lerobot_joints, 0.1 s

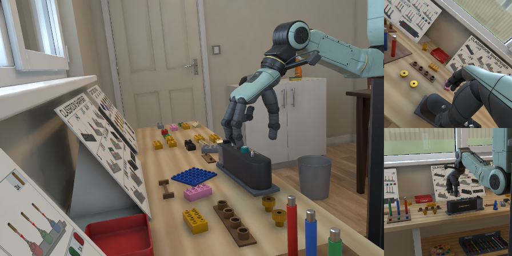R joints 6 -9 120 -2 -74 3, 509 -32 137, 1 1 -100, 99 -17 0, 76, tips 20 9 149, 31 104 150, 8 104 150, -13 48 80. Torso joints 690. Base. Camera 955 542 325, -42 -88 -21, -89 45 -9
{"j1.pos": 6.2, "j2.pos": -9.0, "j3.pos": 120.5, "j4.pos": -1.7, "j5.pos": -74.3, "j6.pos": 3.4, "grip.pos": 66, "thumb_x.pos": 19.6, "thumb_y.pos": 8.8, "thumb_z.pos": 149.1, "index_x.pos": 30.5, "index_y.pos": 103.6, "index_z.pos": 150.4, "middle_x.pos": 8.2, "middle_y.pos": 103.8, "middle_z.pos": 150.1, "ring_x.pos": -13.3, "ring_y.pos": 48.4, "ring_z.pos": 79.5, "t1.pos": 689.6, "forward.pos": 0.0, "left.pos": 0.0, "turn_left.pos": 0.0}

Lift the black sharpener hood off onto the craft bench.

{"j1.pos": 12.5, "j2.pos": -9.1, "j3.pos": 120.0, "j4.pos": 1.9, "j5.pos": -73.8, "j6.pos": -2.8, "grip.pos": 66, "thumb_x.pos": 19.6, "thumb_y.pos": 8.6, "thumb_z.pos": 149.1, "index_x.pos": 30.5, "index_y.pos": 103.9, "index_z.pos": 150.4, "middle_x.pos": 8.1, "middle_y.pos": 104.1, "middle_z.pos": 150.1, "ring_x.pos": -13.3, "ring_y.pos": 48.4, "ring_z.pos": 79.6, "t1.pos": 689.6, "forward.pos": 0.0, "left.pos": 0.0, "turn_left.pos": 0.0}
